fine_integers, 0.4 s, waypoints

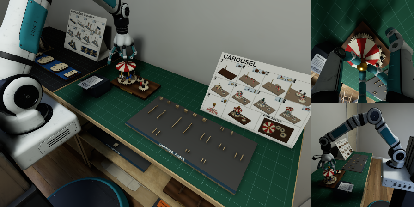R 634 135 161, 0 0 -100, -15 -99 0, 21, tips 0 -18 132, 89 -29 145, 12 14 132, -10 15 132, -89 -29 145. Base. Camera -31 -570 644, 61 45 -65, 60 -80 1
63391,13530,16079,-31326,2288,-12,2054,0,-1837,13191,8909,-2920,14476,1178,1395,13162,-990,1524,13175,-8926,-2882,14496,0,0,0

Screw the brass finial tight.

63478,13433,16081,-29618,10479,-9,678,0,-1122,12582,8916,-2926,14468,544,952,12662,-822,746,12666,-8934,-2890,14488,-8,-44,-1
